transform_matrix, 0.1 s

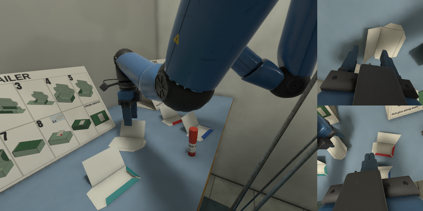R 428 -139 203, 45 0 -89, 0 -100 0, 0. L 526 11 71, 0 1 -100, -46 89 1, 57. Base. Camera 131 363 321, 55 -75 -35, -81 -59 -2
right matrix: 0.892 0.001 0.453 0.428 0.000 -1.000 0.002 -0.139 0.453 -0.001 -0.892 0.203; gripper: 0.000
left matrix: -0.887 -0.462 -0.002 0.526 -0.462 0.887 0.006 0.011 -0.001 0.006 -1.000 0.071; gripper: 0.057
base: 0.000 0.000 0.000

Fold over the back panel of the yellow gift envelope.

right gripper: 0.005
left matrix: -0.887 -0.461 0.001 0.527 -0.461 0.887 0.004 0.010 -0.002 0.003 -1.000 0.058; gripper: 0.076
